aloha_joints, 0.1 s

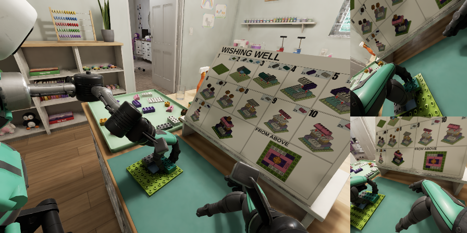R joints 91 108 -83 125 -51 32 -172, 462 -292 64, 0 70 -72, 100 0 0, 96, tips 15 -12 123, 21 106 124, 4 106 125, -13 107 122, -28 104 102. L joints 101 8 -87 110 44 -100 98, 466 -113 29, 4 -2 -100, -100 -1 -4, 26, tips 15 -27 124, 23 -67 125, 6 -67 126, -10 -43 56, -22 -42 51. Torso joints 105. Camera 222 -382 393, 62 62 -48, 72 -70 4
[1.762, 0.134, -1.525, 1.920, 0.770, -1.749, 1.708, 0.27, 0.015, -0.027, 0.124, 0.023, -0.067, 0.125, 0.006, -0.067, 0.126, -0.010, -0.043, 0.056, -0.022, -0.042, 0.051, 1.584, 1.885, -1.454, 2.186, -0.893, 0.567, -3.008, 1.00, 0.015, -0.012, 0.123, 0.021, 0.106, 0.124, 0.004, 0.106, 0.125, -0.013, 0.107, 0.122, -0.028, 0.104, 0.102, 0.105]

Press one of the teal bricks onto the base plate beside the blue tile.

[1.759, 0.136, -1.527, 1.922, 0.766, -1.749, 1.711, 0.11, 0.019, -0.057, 0.113, 0.022, -0.050, 0.120, 0.006, -0.052, 0.120, -0.011, -0.042, 0.056, -0.022, -0.042, 0.051, 1.584, 1.885, -1.454, 2.186, -0.893, 0.567, -3.009, 1.00, 0.015, -0.012, 0.123, 0.021, 0.106, 0.124, 0.004, 0.106, 0.125, -0.013, 0.107, 0.122, -0.028, 0.104, 0.102, 0.105]
